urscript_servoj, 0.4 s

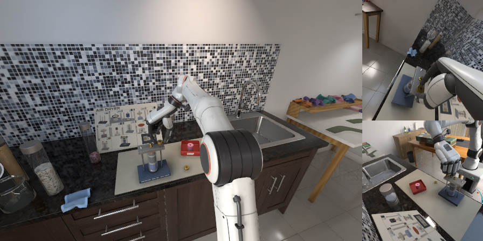R joints 4 23 67 3 107 -122, 639 100 197, 0 0 -100, 11 99 0, 15, tips 21 40 176, 21 90 178, 9 62 105, -14 57 94, -30 56 84. Torso joints 430. Camera 31 136 618, 86 -20 -46, -23 -97 0
servoj([0.0613, 0.4085, 1.1660, 0.0505, 1.8725, -2.1332])
rq_move(228)
set_thumb([0.021, 0.040, 0.176])
set_index([0.021, 0.090, 0.178])
set_middle([0.009, 0.062, 0.105])
set_ring([-0.014, 0.057, 0.094])
set_little([-0.030, 0.056, 0.084])
set_torso([0.430])

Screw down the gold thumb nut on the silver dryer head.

servoj([0.0604, 0.3015, 1.3133, 0.1414, 1.6350, -1.8634])
rq_move(255)
set_thumb([0.023, 0.059, 0.172])
set_index([0.025, 0.074, 0.173])
set_middle([0.009, 0.061, 0.100])
set_ring([-0.014, 0.057, 0.090])
set_little([-0.029, 0.057, 0.080])
